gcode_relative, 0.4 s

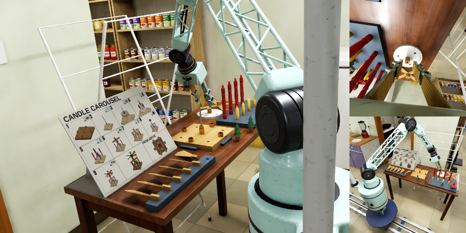R 506 -832 79, -13 -51 -85, 97 -24 0, 39. Base. Camera -14 801 579, 37 -87 -31, -93 -36 -11

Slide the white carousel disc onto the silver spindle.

G91 G1 X-6.1 Y-15.5 Z-26.8
